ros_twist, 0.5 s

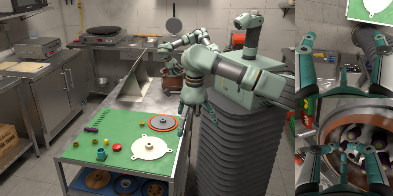R 57 -628 97, -50 1 -86, 72 -54 -43, 27, tips 0 -23 146, 16 9 145, -20 11 147. L 491 236 303, 0 0 -100, 0 -100 0, 142, tips 0 82 147, 71 -41 147, -71 -41 147. Base. Camera 905 842 779, -33 -82 -46, -92 39 -3

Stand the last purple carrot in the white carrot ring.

right_twist: {linear: {x: 0.059, y: 0.040, z: 0.141}, angular: {x: 0.26, y: -0.18, z: 0.73}}
right_gripper: {position: 0.034}
right_thumb: {thumb_x: 0.000, thumb_y: -0.006, thumb_z: 0.001}
right_index: {index_x: 0.007, index_y: 0.004, index_z: 0.001}
right_middle: {middle_x: -0.003, middle_y: 0.002, middle_z: 0.000}
left_twist: {linear: {x: 0.000, y: 0.000, z: 0.000}, angular: {x: 0.00, y: 0.00, z: 0.00}}
left_gripper: {position: 0.142}
left_thumb: {thumb_x: 0.000, thumb_y: 0.000, thumb_z: 0.000}
left_index: {index_x: 0.000, index_y: 0.000, index_z: 0.000}
left_middle: {middle_x: 0.000, middle_y: 0.000, middle_z: 0.000}
cmd_vel: {linear: {x: 0.000, y: 0.000}, angular: {z: 0.000}}
